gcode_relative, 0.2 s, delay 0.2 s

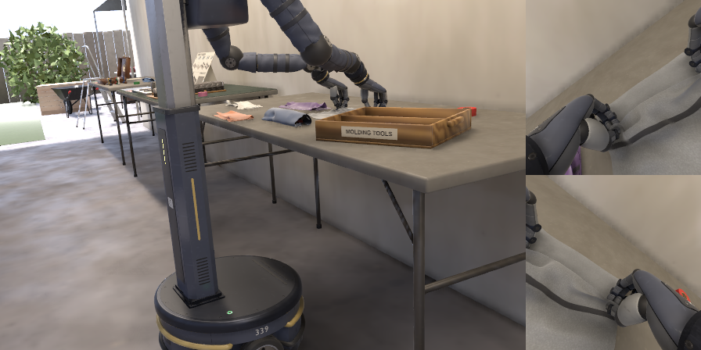R 606 -88 814, 4 6 -100, 100 -2 4, 1, tips 16 42 122, 21 58 125, 4 58 124, -12 55 122, -28 57 110. L 608 111 813, 5 -6 -100, -100 2 -5, 0, tips 16 -43 121, 21 -58 124, 4 -58 123, -13 -56 121, -28 -58 109. Base. Camera -614 -1568 1086, 44 87 -25, 88 -47 -8

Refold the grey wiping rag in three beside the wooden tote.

T1 G91 G1 X-2.8 Y-0.6 Z6.2 A0.0 B0.0 C0.0 S0.0
T1 M100 (middle) -0.2 -2.0 -0.2
T1 M100 (little) -0.1 -1.7 0.0
T2 G91 G1 X-1.8 Y1.0 Z6.1 A0.0 B0.0 C0.0 S0.4
